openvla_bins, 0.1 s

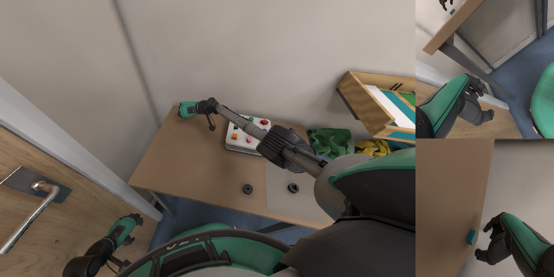R -125 -148 769, -30 -24 92, -94 26 -23, 28, tips 15 17 124, 15 77 126, 6 44 75, -10 40 66, -21 39 60. L -303 392 585, -3 63 78, -21 76 -62, 40, tips 15 -19 125, 21 -74 125, 4 -74 125, -12 -75 122, -27 -77 109. Base. Camera 1351, 2 -63 -78

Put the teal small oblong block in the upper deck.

128 131 132 128 129 128 74 128 128 128 128 128 128 128 128 128 128 128 128 128 128 128 128 128 128 128 128 128 107 128 128 128 128 128 128 128 128 128 128 128 128 128 128 128 128 128 128
